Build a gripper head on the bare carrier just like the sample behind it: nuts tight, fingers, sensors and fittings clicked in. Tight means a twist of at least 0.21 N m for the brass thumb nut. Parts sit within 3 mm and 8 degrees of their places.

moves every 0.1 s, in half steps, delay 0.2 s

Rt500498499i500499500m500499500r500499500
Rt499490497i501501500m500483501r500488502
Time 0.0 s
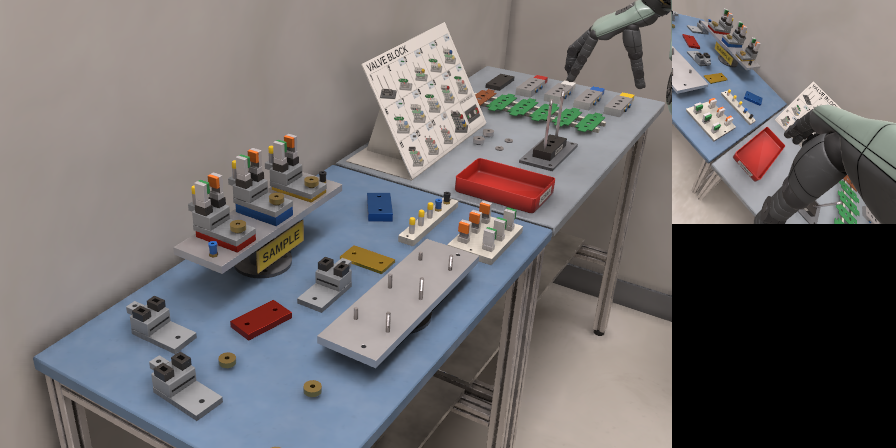C530 R643651660500600500406500534115t519487648i527625649m505626650r484626645e656626577

Ri501485504m500481501r499481503
Ri502481504m498485502r496481502
Ri502481504m499482499r496481501
Ri501481502m499483498r498481499
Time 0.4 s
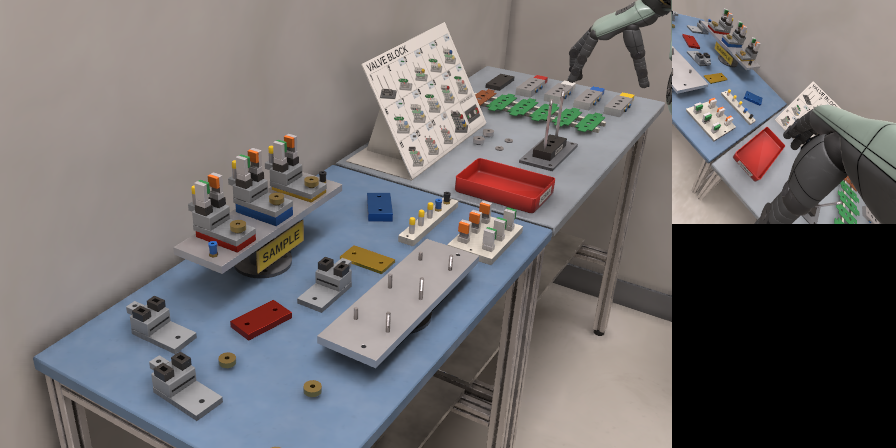C530 R643651660500600500406500534115t518479644i528618651m505610651r483612648e656626577

Ri500481501m500483498r501482498
Ri499481500m501486498r502482497
Ri499481499m501487499r502483496
Ri499481497m501487498r502483495
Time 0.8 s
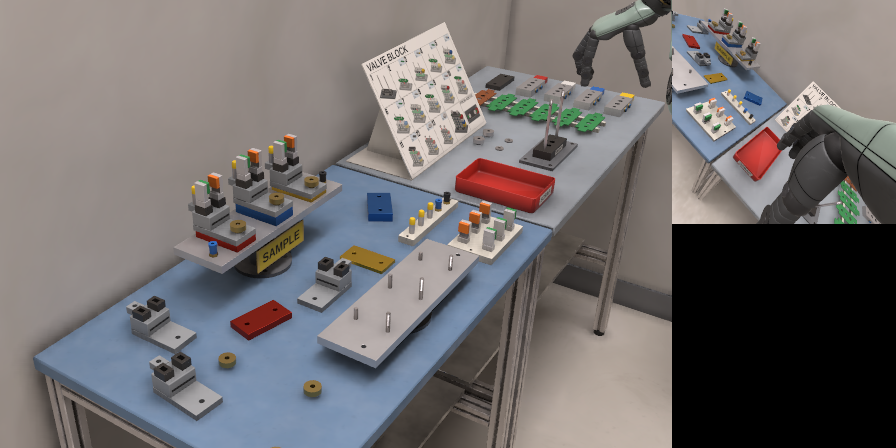C530 R643651660500600500406500534095t518478644i529592654m504590649r481589647e656626577

Ri499482496m500487498r502484494
Ri499487497m501487497r502484493
Ri499490496m501487496r502485492
Ri499493497m501487496r502486491
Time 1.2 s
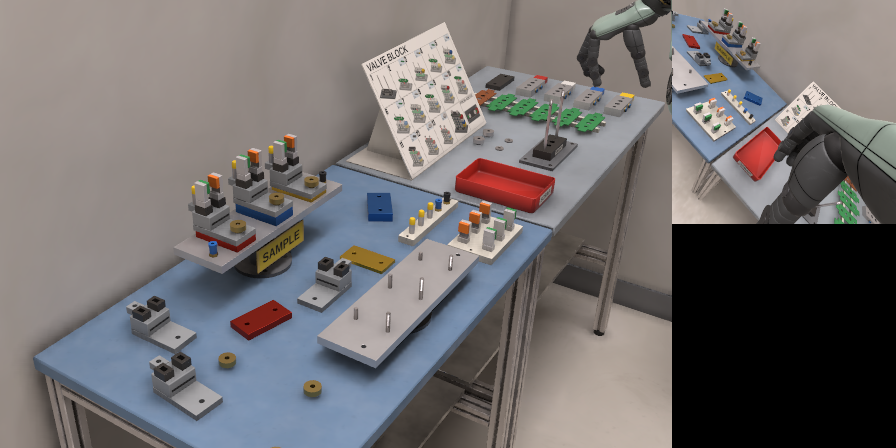C530 R643651660500600500406500534075t518478644i528569651m505574647r483568640e656626577

R488502495500504500500m500488496r502487490
R474508489500510500500i500496497r502487490
R451516480498518501500i500496497r502488489
R432522473498526501500i500496497r501489488
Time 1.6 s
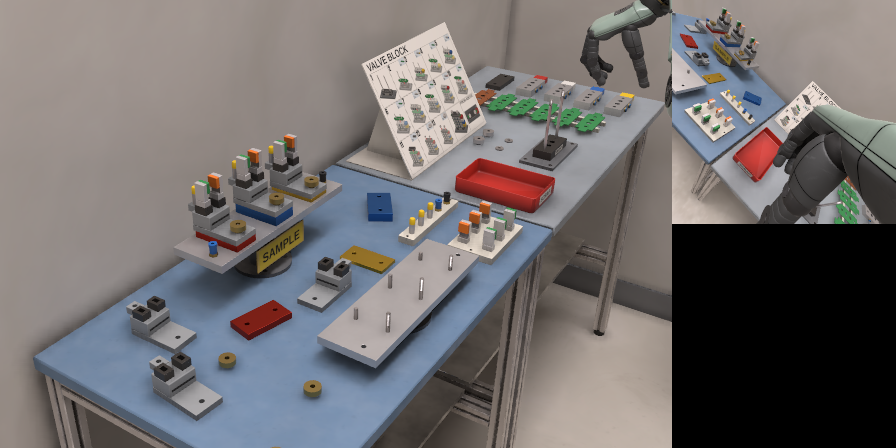C530 R641651659500600500407500536063t518478644i527561648m506558642r486550629e655627576

R412528465497532499500i500497498r501491489
R400532460496538502500i500498498r501494491
R391536455496542502500r501497493
R387538455496544502500r500499494
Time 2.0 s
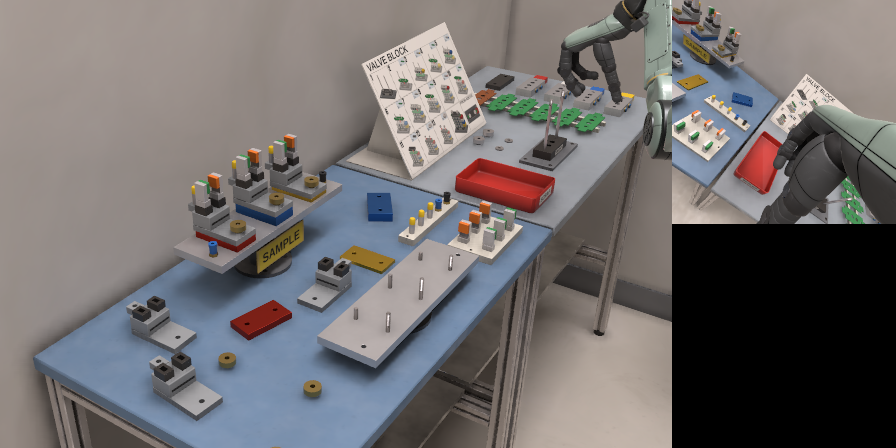C530 R625656653500600499417500555059t518477644i527556644m506556642r488536615e647642570

R386540454496542502500r500500495
R386542454498542501500r500500495
R388544454499544503500r500501495
R388546454497544504500r500501495
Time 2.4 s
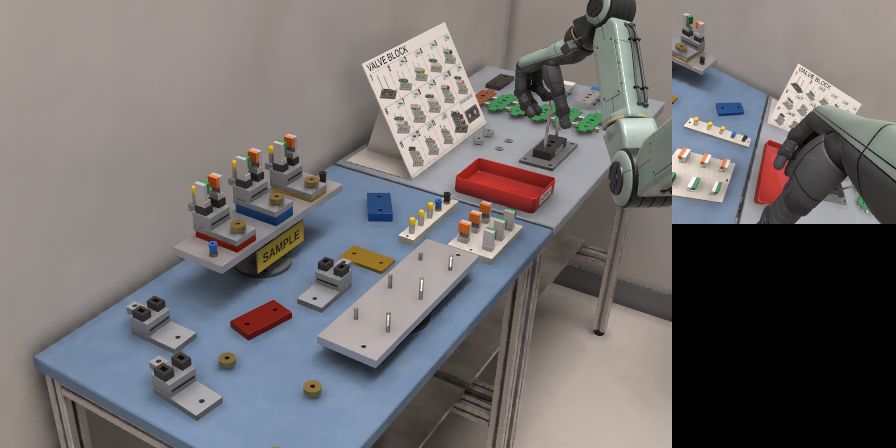C530 R600665643498600497439501579059t518478644i527555643m506556642r488534607e632658557

R388548454497544504500r500501495
R388550454499544503500r500501495
R389552456499544503500r500501495
R391552455499544503500r500501495
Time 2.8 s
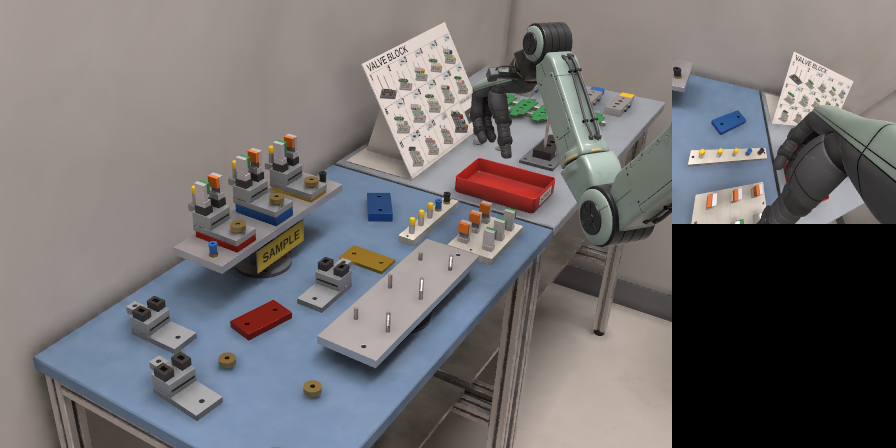C530 R575675633494600497469501595059t518478644i527555643m506556642r488535600e617667543

R394556456499544503500r500501496
R394560456499542503500
R396566457499542503500
R400570460502544504500
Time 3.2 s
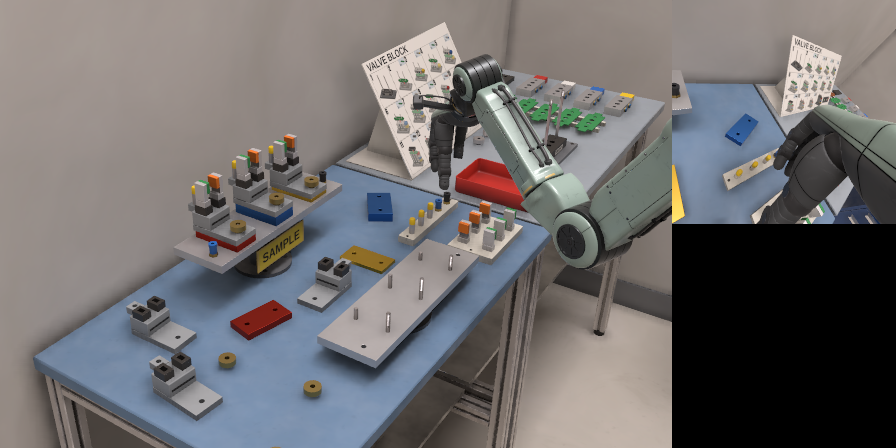C530 R551687623491600498503502600059t518478644i527555643m506556642r488537594e605670532

R409572464502542504500
R422574466502538504500
R440568475502534504500
R459564483501528502500
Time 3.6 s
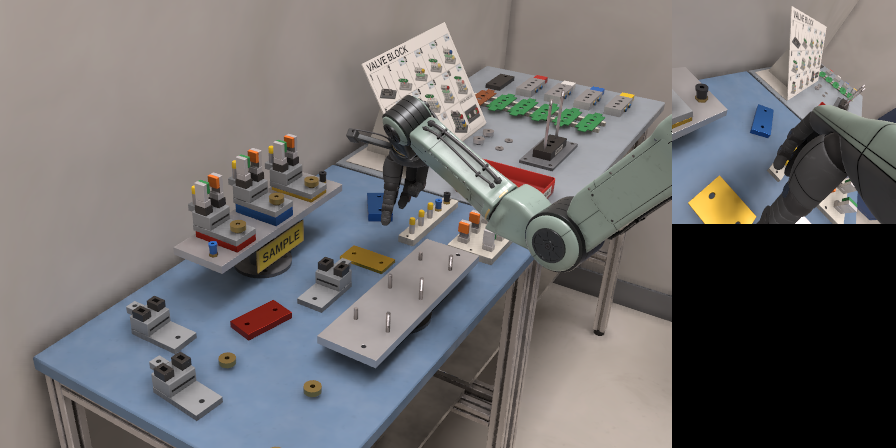C530 R530703615489599501534502594059t518478644i527555643m506556642r488537594e593667527

R477554490499522503500
R487542493499516503500
R496528497501510502500
hold
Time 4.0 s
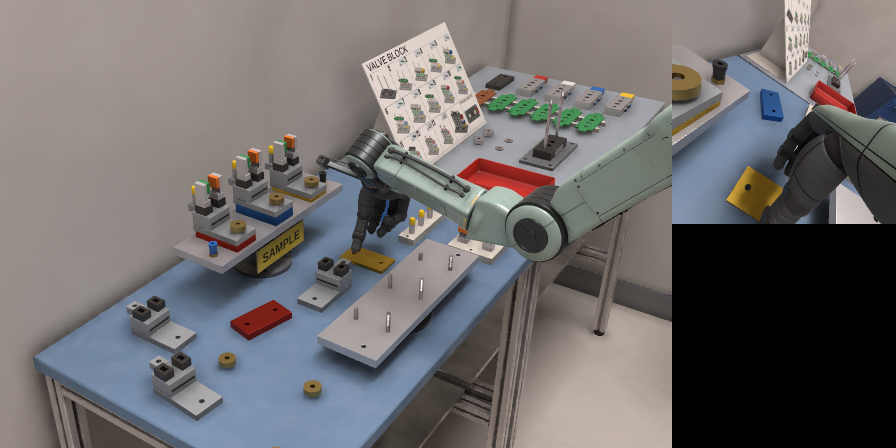C530 R522716611489599504552503585059t518478644i527555643m506556642r488537594e584663527

hold
hold
R500500500
R503504501
R507510501
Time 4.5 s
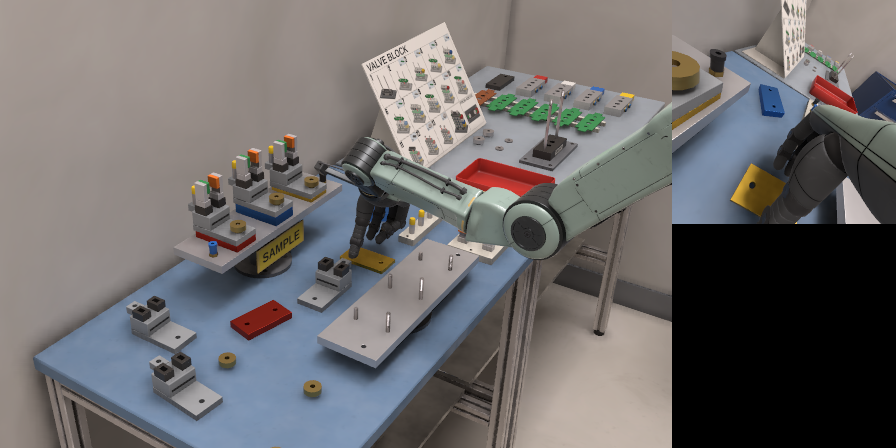C530 R522719611488599505555502584059t518478644i527555643m506556642r488537594e583662527

R510518502
R507524501
R505524502
R503520501
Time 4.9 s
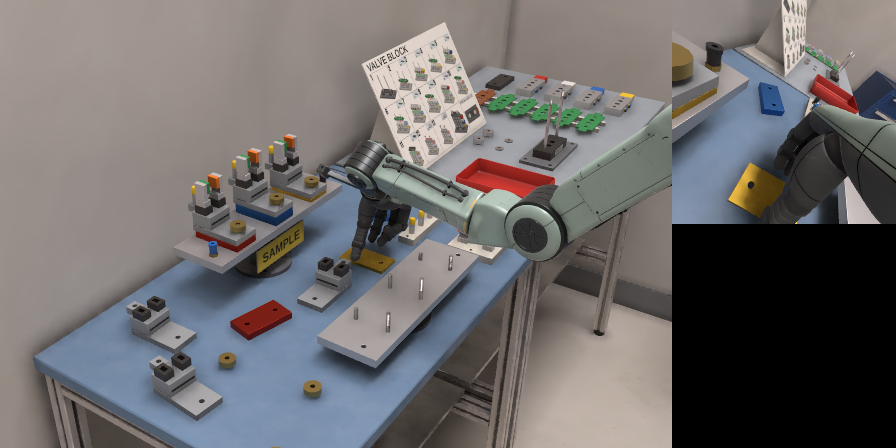C530 R523721611488599505555503584059t518478644i527555643m506556642r488537594e584662527

R500512500
hold
R500500500
hold
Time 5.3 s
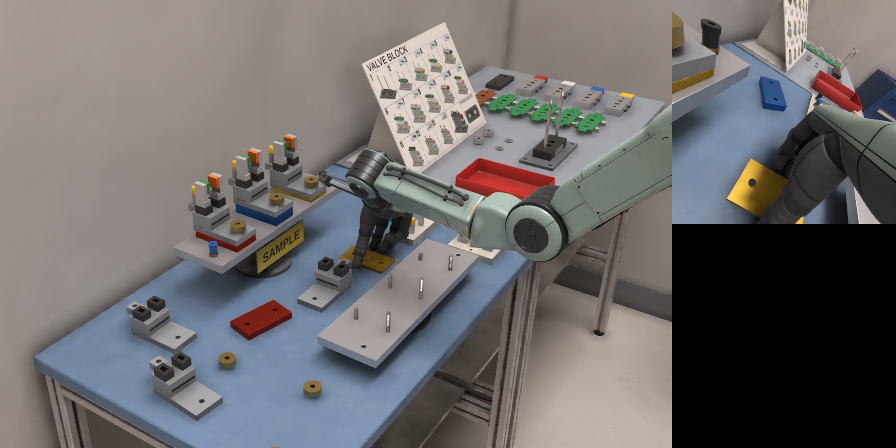C530 R524725612488599505555503584059t518478644i527555643m506556642r488537594e584663527

hold
R500502500
R500504500
R501506502
R501506502
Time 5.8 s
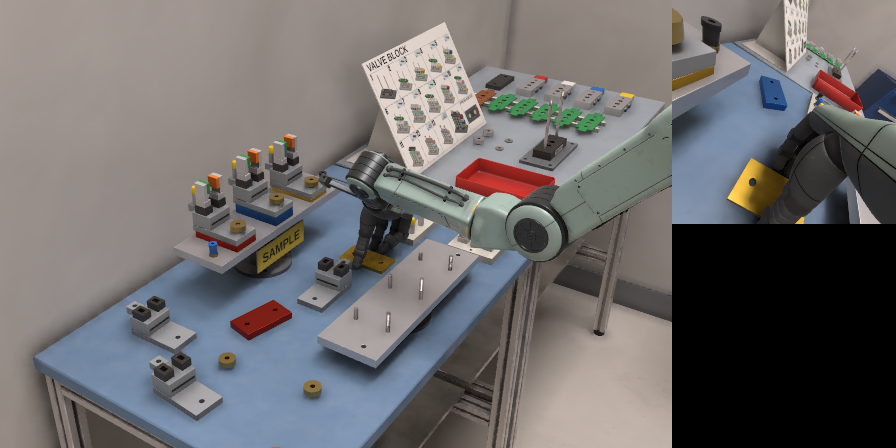C530 R524726612488599505555503584059t518478644i527555643m506556642r488537594e584663527

R500506500
R500508500i499501501m500502500
R499510498i499500501
R500500500t500501500m500503500
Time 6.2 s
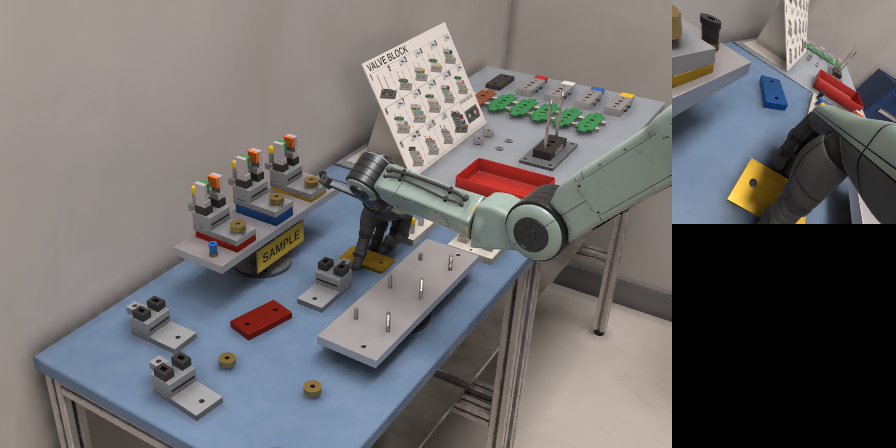C530 R524726612488599505555502584058t518477644i527554642m506555641r488537594e584662527

Rt499503501i500501501m500503501
Rt500502501i501503502m501500501
R499502498i501504502
Rt500501500i501505502m500497500
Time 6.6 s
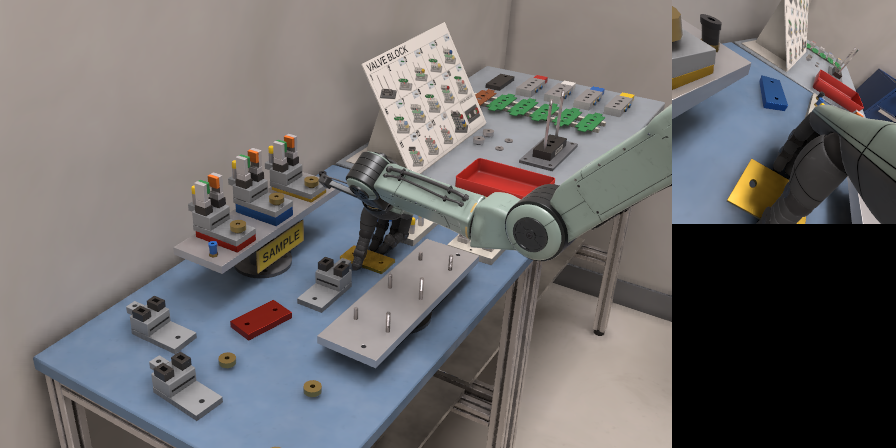C530 R524726612488599505555503584058t518479644i526553643m506558641r488537594e584662527

Rt500498499m500496499
Rt502512504i501503501m500495497
Rt503513504i500501500m500498497
Rt503514504i500497497m500500498
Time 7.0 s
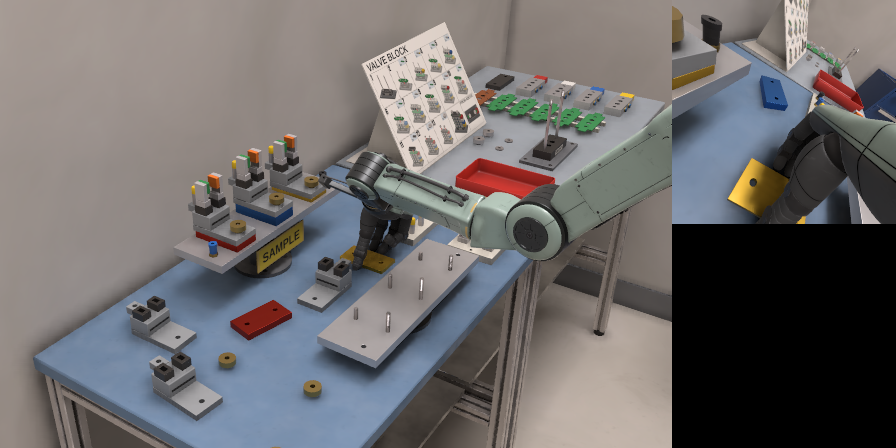C530 R523726612488599505555503584057t518479644i527555643m506555641r488537594e584662527

R502504499t501514503i499495496
R502504499500500500500t500520503i499492495m500500498
Rt499523504i499492495m500499498
Rt498523503m500498498
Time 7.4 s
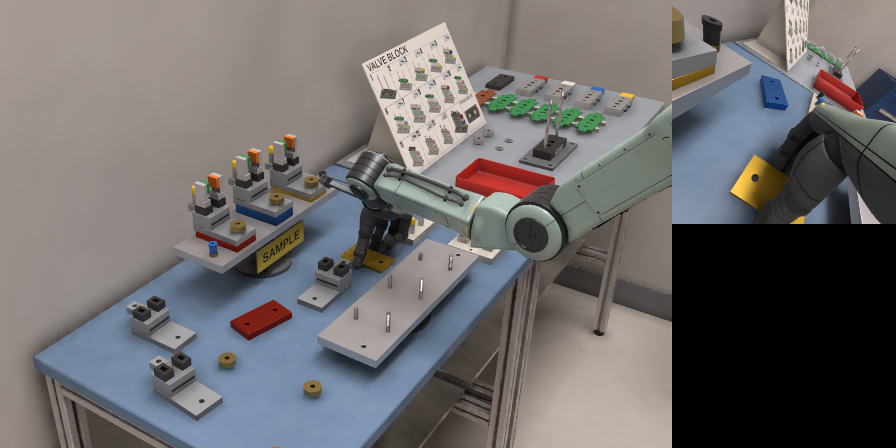C530 R523726611488599505555503584049t521487647i527554641m506555639r488537594e584662527

R503506501t498523503m500496498
Ri501495497m500495499
Rm500495500
Ri502494497m501496500
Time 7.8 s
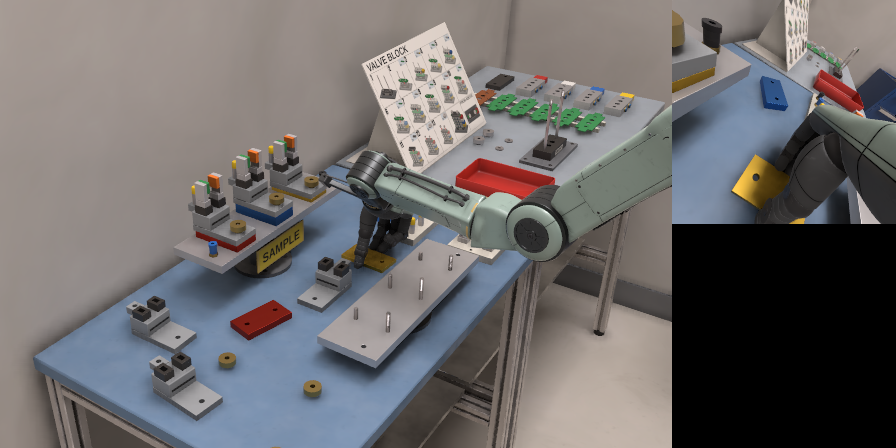C530 R523726612487599505555503584047t519489647i525554641m506556639r488537594e584663527

hold
hold
hold
R500506500
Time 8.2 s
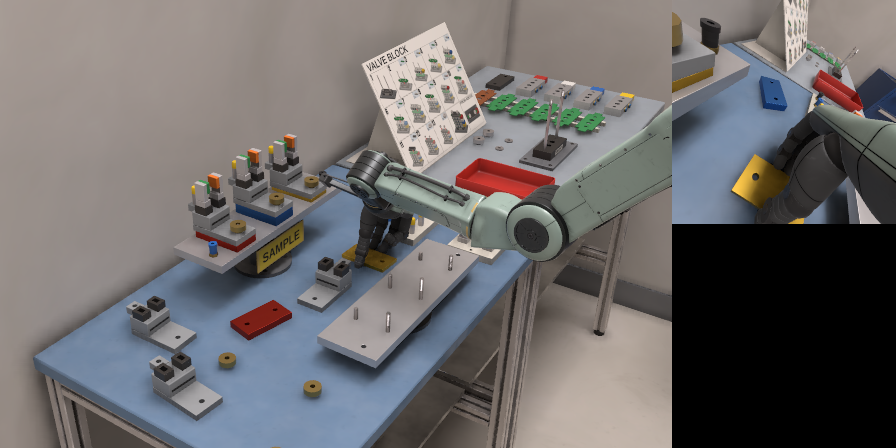C530 R524725612488599505555503584047t520490647i528555642m507556641r488537594e584663527

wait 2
R500504500
hold
R498502501
hold
R500500500
R500496500
R500492500
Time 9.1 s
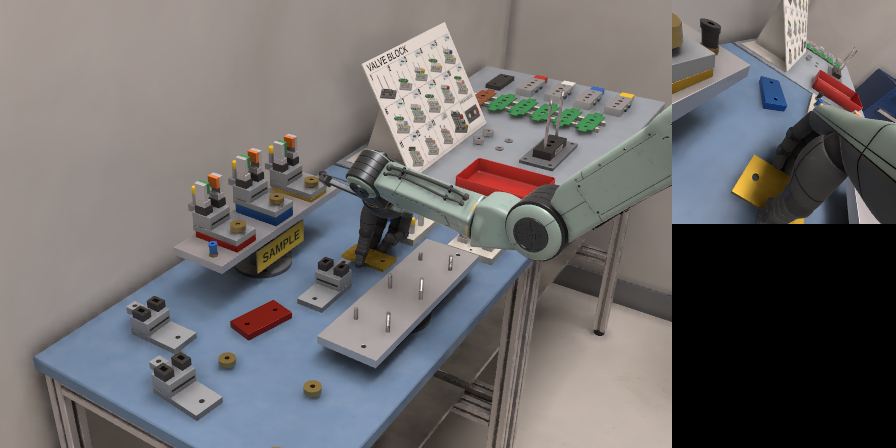C530 R524725612488599505555503584047t519490647i528555642m507557642r488537594e584662527

R500486500
R500480500
R500476500
R500484500
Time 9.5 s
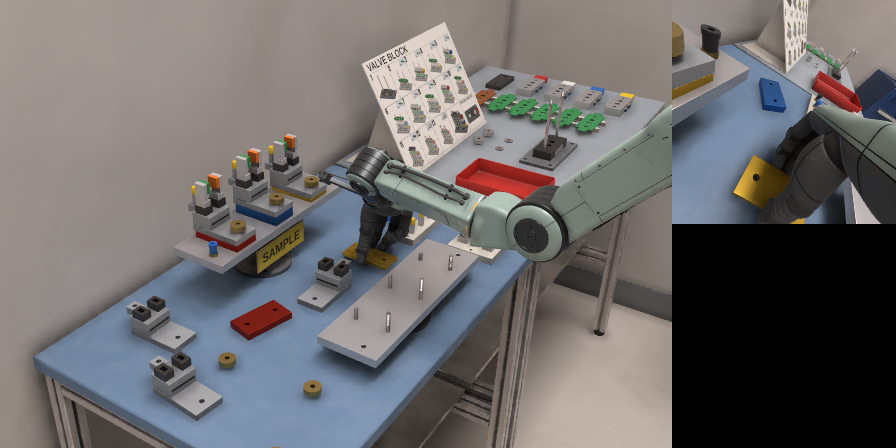C530 R524724612488599505555503584046t517492648i529556642m507558643r488537594e584663527

hold
hold
R502486499500492500500
R504472498500484500500
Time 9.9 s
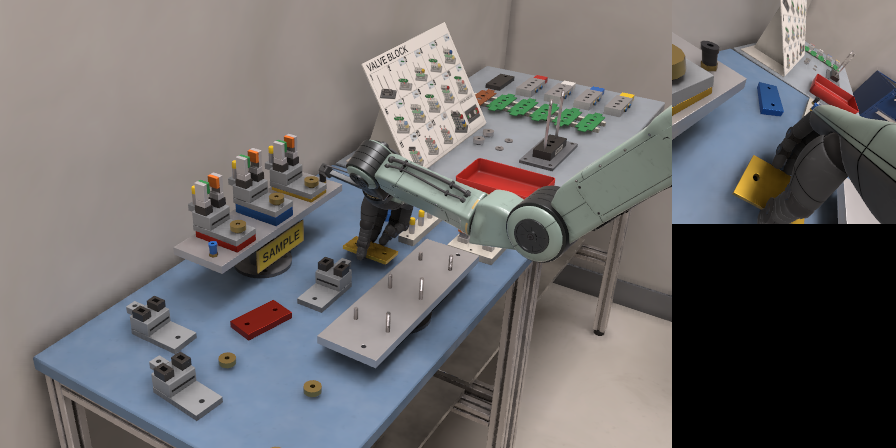C530 R524720612488599505555503584046t517492648i529556643m507558643r488537594e584663527

R510464497502478499500
R516458496502472499500
R531456491501466497500
R544456489502460499500
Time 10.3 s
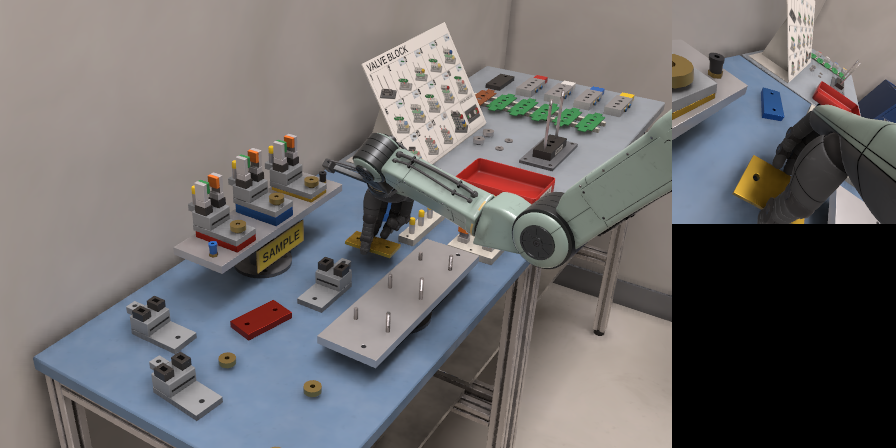C530 R524715611488599504546502589046t517492648i529556643m507558643r488537594e588666525

R553466486502458499500
R559476483502460499500
R561488484502462499500
R560498485503462501500
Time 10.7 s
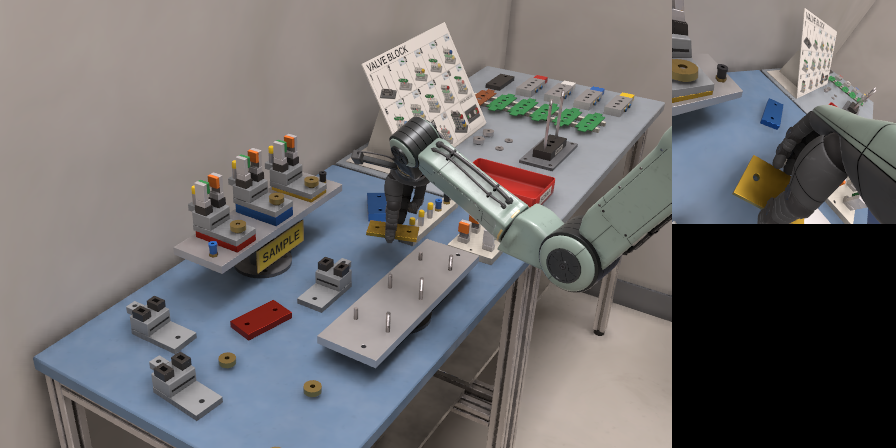C530 R533707609488599502518500598046t517492648i529556643m507558643r488537594e599674520

R547510487503468501500
R536518490502474499500
R518522495502484499500
R505522497500494500500
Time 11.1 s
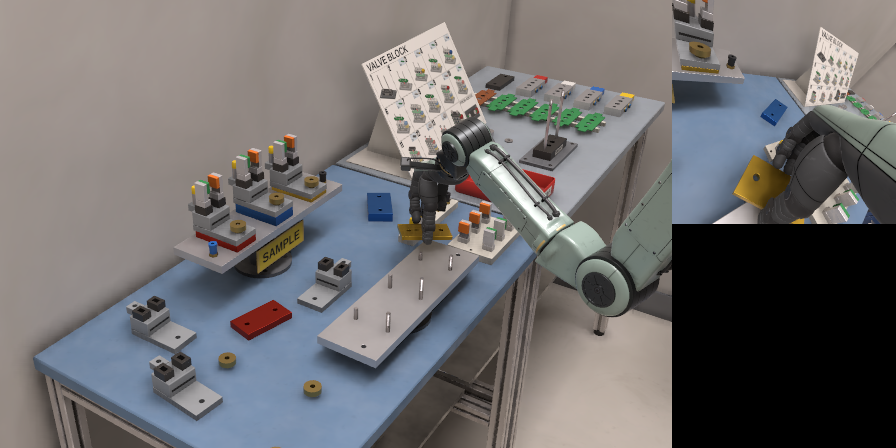C530 R546706605488599501490498599046t517492648i529556643m507558643r488537594e612680513

R500512500
hold
hold
hold
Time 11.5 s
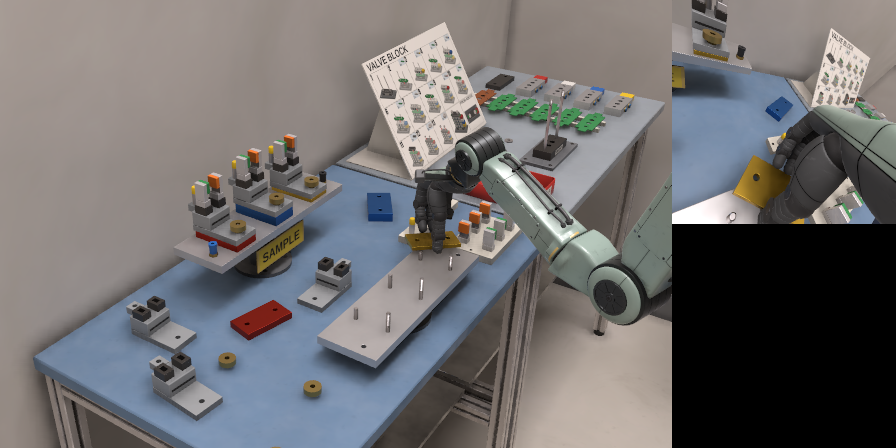C530 R548710605488599501483497598046t516492648i529556643m507558643r488537594e615681511

R498502501501502497500
R496506502506504495500
R496506502508504494500
R498506501
R500506500502500499500
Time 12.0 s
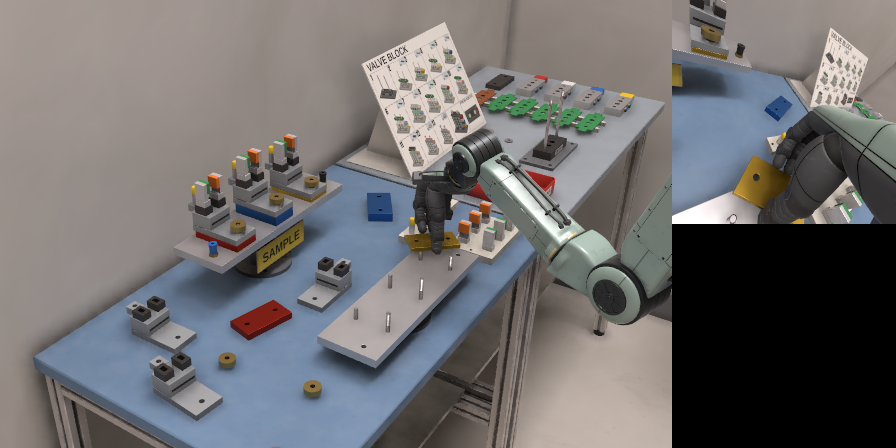C530 R548711605490599503484496599046t516492648i529556643m507558643r488537594e615681511

R500508500
R500500500500500500500
hold
hold
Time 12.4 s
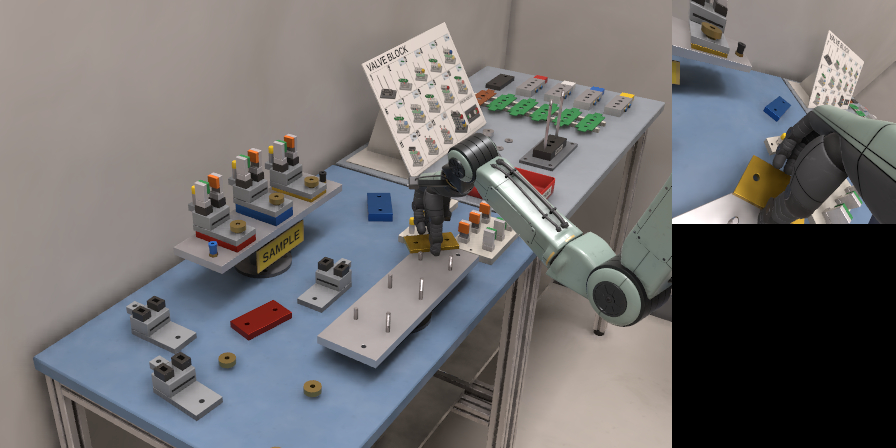C530 R547711605492600505485494599046t516492648i529556642m507558643r488537594e615681511

hold
hold
hold
Rt501513502i499498499m500499500
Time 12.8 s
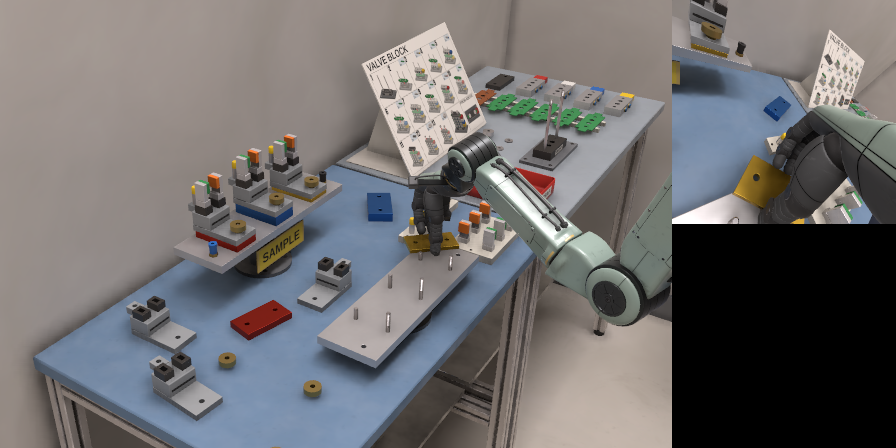C530 R547711605492600505485494599046t516492648i529556643m507558643r488537594e615681511

Rt498496500i501502502m500504503
Rt497491498i501503502m500504503
Rt497490497i501502502m500505503
Rt497485494m500502502
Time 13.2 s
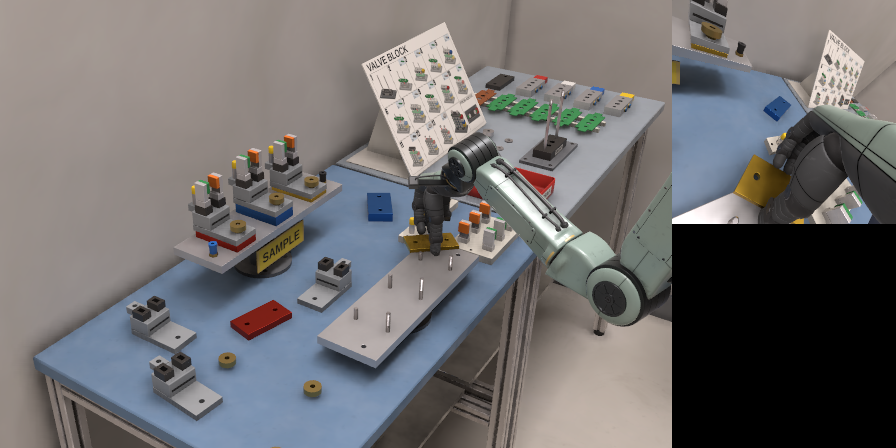C530 R547711605492600505485494599047t516492648i529557643m507560645r488537594e615681511

Rt498485493m500499500
Rt499488495i499500500m500497499
Rt500497498m499497498
Rt500502501i499500501
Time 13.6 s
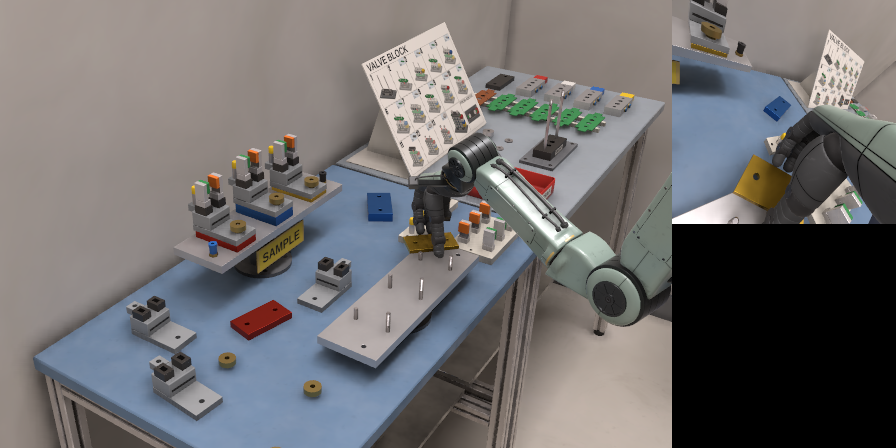C530 R547711605492600505485494599066t513476642i530559645m507563648r488537594e615681511

Rt499498499i499500501m499498498
Rt500498499m499498498
Rt500498499
Rt500498499m500499500
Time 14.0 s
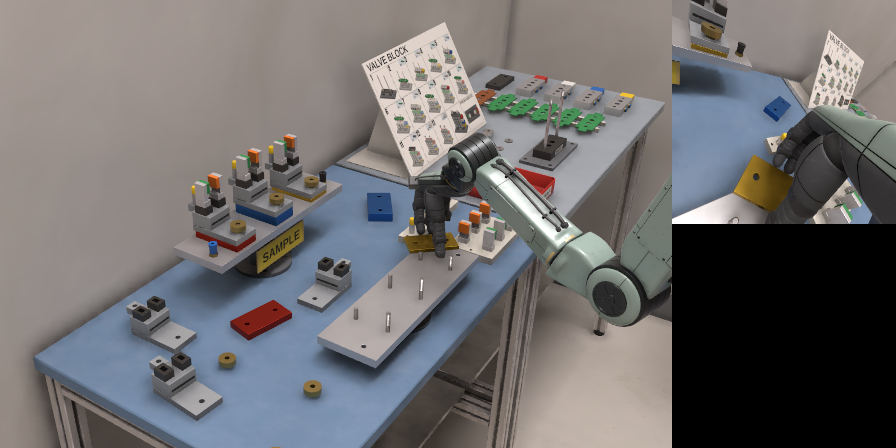C530 R547711605492600505485494599068t512473641i528560646m506561646r488537594e615681511

R500498500t500501501m501500501
R500484500m501501502
R500466500500498500500m501502502
R500460500502490499500m500501501
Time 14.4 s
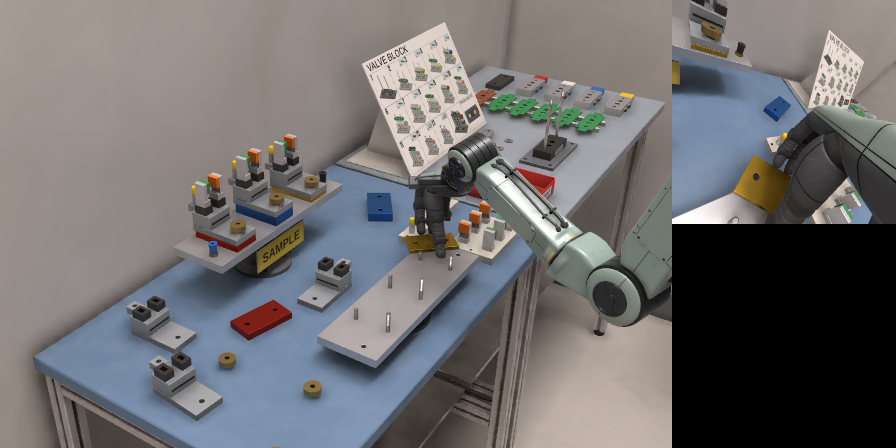C530 R548711605492600505485494599068t512473641i528559646m506560645r488537594e615681511

R500462500499478498500
R500460500499462498500i499501500m499500499
R500456500499448498500t499500500
R503456496498442496500
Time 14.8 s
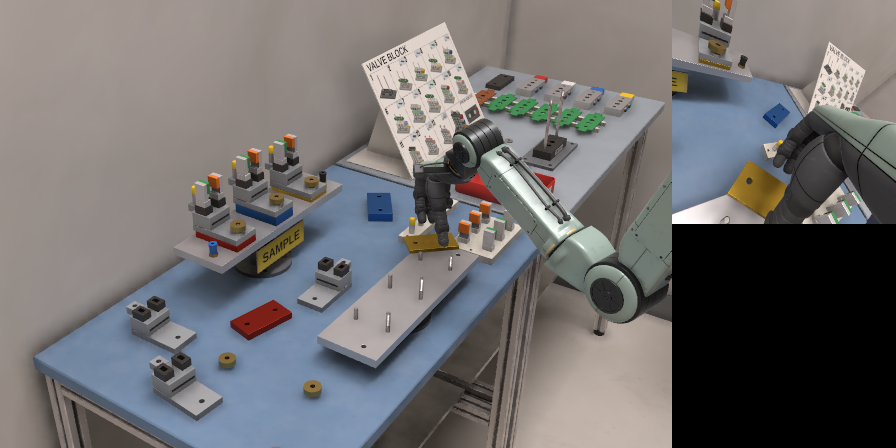C530 R548703605492600504476494597067t512474642i528559646m506561647r488537594e614681512

R502454495498440496500
R503456489498440496500t500499499
R505464484498440496500
R507492478498440496500
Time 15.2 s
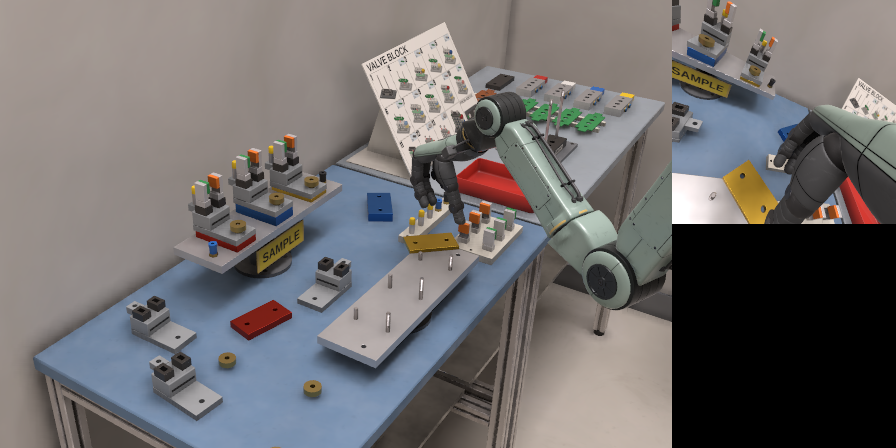C530 R548694604494600501439495579067t512475642i527560646m505561646r488537594e615679519

R506522477499440498500t500502501
R504542482499440498500t501503502
R503548489501440497500
R500548496501440497500t501500500
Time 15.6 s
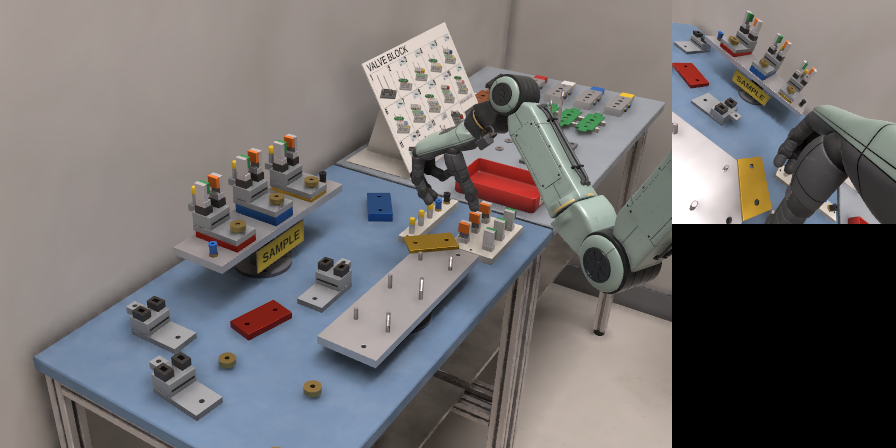C530 R549691600496600499410497543067t512474641i527560646m505561646r488537594e615677525

R501546497501442497500t500498499
R501540497501450497500
R499530498502462499500t499499499
R499514498500480500500
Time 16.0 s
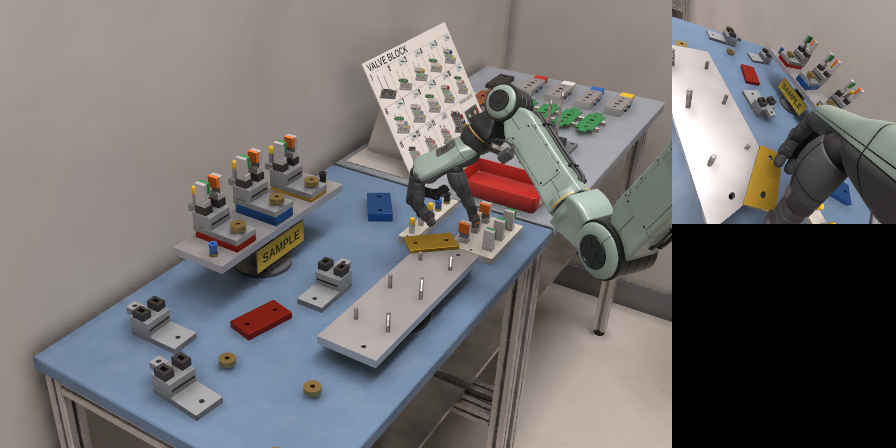C530 R550702598499600499400499499066t513476642i527560646m505561646r488537594e615674531

Rt500501500
R502500499500500500500t500502501
Rt500503501
R500500500t500502501
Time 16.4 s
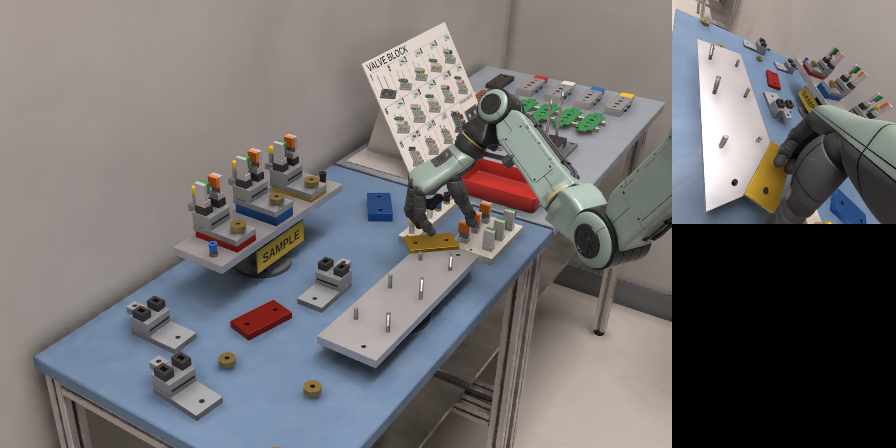C530 R550706598499600499402499481067t512475641i527560646m505561646r488537594e613672534

Rt501502502i501509504m500503502
Rt503504503i502530508m500520506r499502497
Rt505507503i502544506m501543507r499504495
Rt506508504i502547501m502555503r499508489
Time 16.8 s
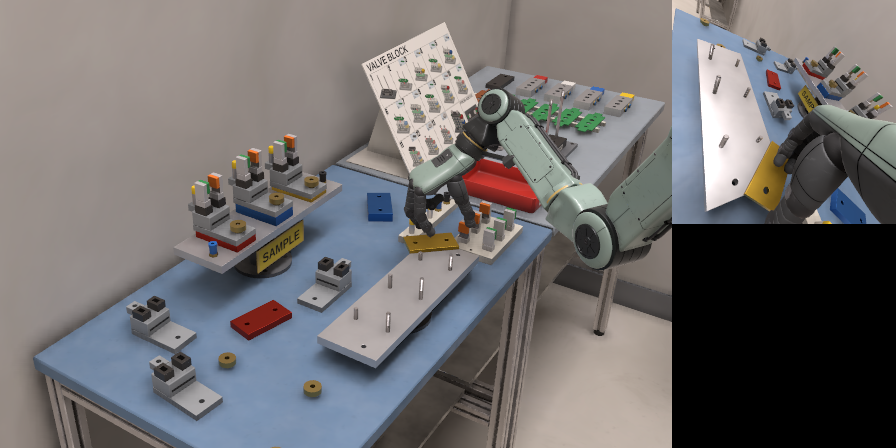C530 R550706598499600500402499481067t513478643i527565649m505563647r488537594e614672534

Ri502538495m503541500r499509490
Rt503504502m502526497
Rr500503497
Rr500501499
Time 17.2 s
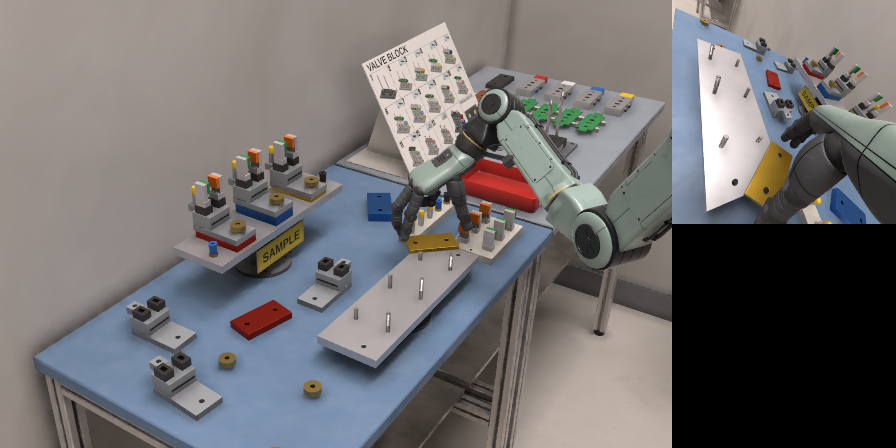C530 R550706598499600500402499481114t519486647i530620651m508619652r487546582e614672534

R500502500t500502500i500498500m500499499
R498518501500502500500t500503501i500497501m500499500r500501499
R495536503t500511503i500493502m500493500r500501497
R496536502502502499500t500501500i500499500m500498500r500501500
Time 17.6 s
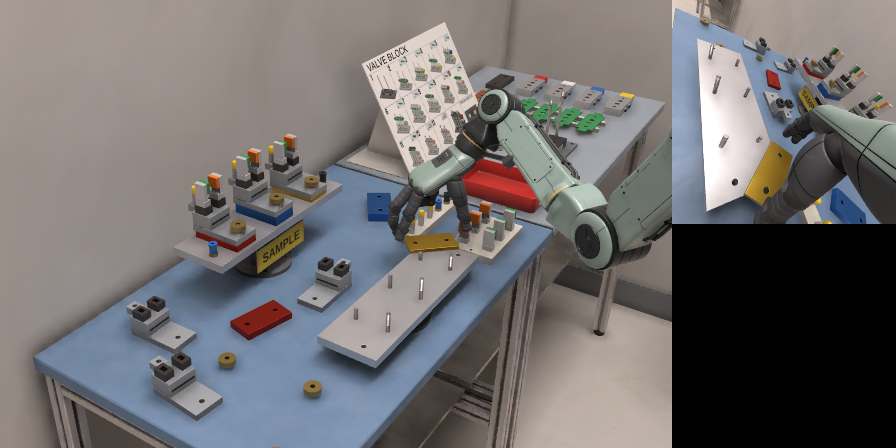C530 R550706598499600500402499481115t520488648i531624650m508625650r487548580e614672534

R498526501r500500501
R501514497500500500500i500503499m500502500
hold
hold
